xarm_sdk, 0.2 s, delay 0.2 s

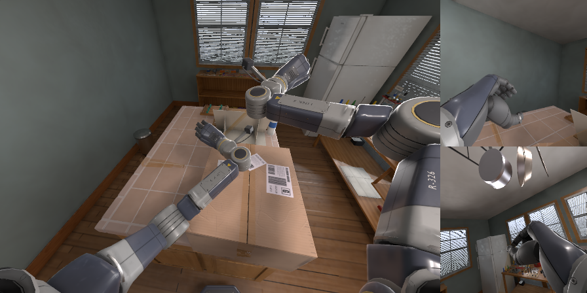R 686 -245 1542, 92 -34 -19, -12 -71 70, 0, tips 21 45 121, 17 53 124, 7 45 62, -10 43 56, -22 42 51. L 669 51 1292, 87 21 -45, -13 -77 -62, 44, tips 14 -17 124, 21 -77 125, 4 -77 125, -12 -78 122, -27 -80 109. Base. Head 0 41. Camera 121 1 1671, 75 0 -66, 0 -100 0
right.set_servo_cartesian([686.0, -244.7, 1542.2, 105.6, -43.8, 58.6])
right.set_gripper_position(0)
right.move_thumb(20.9, 45.3, 121.3)
right.move_index(16.6, 53.4, 123.8)
right.move_middle(6.6, 45.1, 62.3)
right.move_ring(-10.2, 42.9, 55.5)
right.move_little(-21.8, 41.6, 50.8)
left.set_servo_cartesian([669.4, 51.4, 1292.3, -126.1, -40.1, -51.2])
left.set_gripper_position(394)
left.move_thumb(14.4, -17.4, 124.0)
left.move_index(20.8, -77.1, 125.5)
left.move_middle(3.9, -76.6, 125.1)
left.move_ring(-12.2, -77.9, 121.9)
left.move_little(-27.5, -79.7, 109.2)
base.move(0.0, 0.0, 0.0)
head.move(0.0, 41.3)

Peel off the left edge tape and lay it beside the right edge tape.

right.set_servo_cartesian([685.0, -249.6, 1544.0, 105.2, -43.9, 58.7])
right.move_thumb(22.0, 85.1, 91.3)
right.move_index(27.6, 7.2, 86.8)
right.move_middle(6.5, 45.2, 62.2)
right.move_ring(-10.3, 43.1, 55.2)
right.move_little(-21.0, 40.7, 51.5)
left.set_servo_cartesian([675.9, -27.2, 1266.0, -126.1, -40.1, -51.4])
left.set_gripper_position(396)
left.move_thumb(14.5, -17.1, 124.0)
left.move_index(20.7, -76.5, 124.9)
left.move_middle(3.9, -76.7, 124.8)
left.move_ring(-12.2, -77.7, 121.9)
left.move_little(-27.4, -80.4, 109.3)
base.move(0.0, 0.1, 0.0)
